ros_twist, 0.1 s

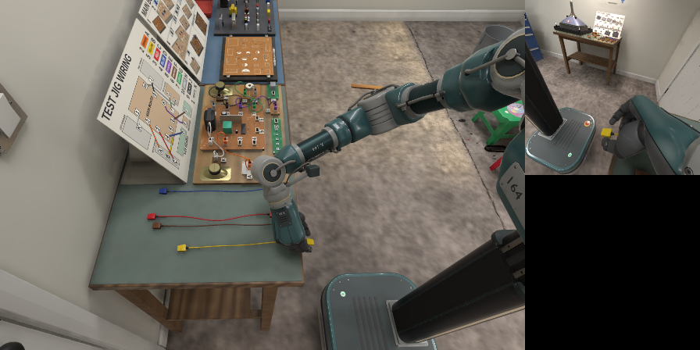R 341 -114 790, -47 1 -88, 1 100 0, 15, tips 15 26 125, 15 68 126, 7 43 74, -10 40 66, -22 39 60. Base. Camera 478 207 1550, -3 -57 -82, -100 3 1

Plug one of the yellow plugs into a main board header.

twist: {linear: {x: 0.001, y: -0.004, z: -0.015}, angular: {x: 0.04, y: -0.11, z: 0.17}}
gripper: {position: 0.014}
thumb: {thumb_x: 0.000, thumb_y: 0.000, thumb_z: 0.000}
index: {index_x: 0.000, index_y: 0.000, index_z: 0.000}
middle: {middle_x: 0.000, middle_y: 0.000, middle_z: 0.000}
ring: {ring_x: 0.000, ring_y: 0.000, ring_z: 0.000}
little: {little_x: 0.000, little_y: 0.000, little_z: 0.000}
cmd_vel: {linear: {x: 0.000, y: 0.000}, angular: {z: 0.00}}
